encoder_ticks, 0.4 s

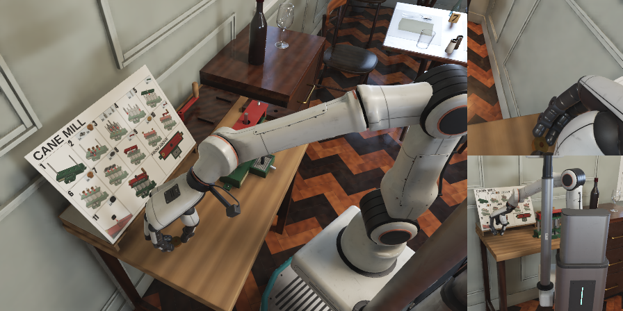R joints -48 -2 118 18 36 -51, 363 446 70, 0 2 -100, 34 94 2, 17, tips 21 46 176, 34 85 177, 8 85 177, -14 60 80, -31 60 72. Torso joints 379. Camera -29 578 792, 53 -43 -73, -63 -78 0
1502,2026,3389,2251,2456,1471,17,21,46,176,34,85,177,8,85,177,-14,60,80,-31,60,72,379

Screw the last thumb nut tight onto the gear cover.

1658,1939,3362,2230,2669,1287,2,22,57,173,33,81,176,8,79,175,-14,61,79,-31,60,72,379
